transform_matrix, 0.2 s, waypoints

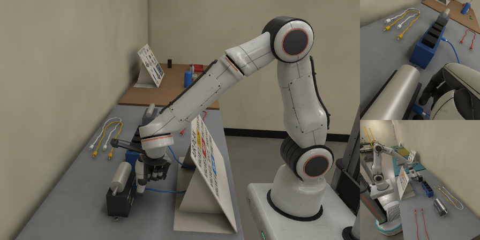R 562 -84 893, 19 12 -97, -9 -99 -13, 10, tips 24 44 154, 25 88 157, 9 63 93, -15 60 82, -32 58 75. Base. Camera 479 699 1509, -5 -91 -41, -100 4 3
matrix: 0.977 -0.092 0.194 0.562 -0.116 -0.987 0.115 -0.084 0.181 -0.135 -0.974 0.893; gripper: 0.010; thumb: 0.024 0.044 0.154; index: 0.025 0.088 0.157; middle: 0.009 0.063 0.093; ring: -0.015 0.060 0.082; little: -0.032 0.058 0.075
base: 0.000 0.000 0.000

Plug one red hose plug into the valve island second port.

matrix: 0.978 -0.093 0.188 0.563 -0.116 -0.986 0.118 -0.083 0.175 -0.138 -0.975 0.894; gripper: 0.016; thumb: 0.024 0.042 0.154; index: 0.025 0.092 0.157; middle: 0.009 0.062 0.103; ring: -0.015 0.059 0.086; little: -0.031 0.056 0.082
